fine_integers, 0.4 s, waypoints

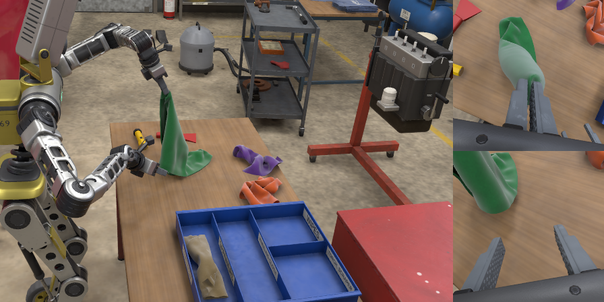R 419 -124 152, 59 53 -61, 67 -74 0, 60. L 471 76 366, 42 11 -90, 25 -97 0, 5. Base. Camera 225 -1705 1130, 24 84 -49, 97 -23 7
41873,-12432,15151,-23968,-9216,-11787,5979,47146,7587,36552,-29867,-3790,-6768,512,0,0,0

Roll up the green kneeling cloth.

41789,-12521,14770,-23999,-9244,-11731,5979,46834,7425,36257,-29871,-3897,-6656,694,-6,1,-1
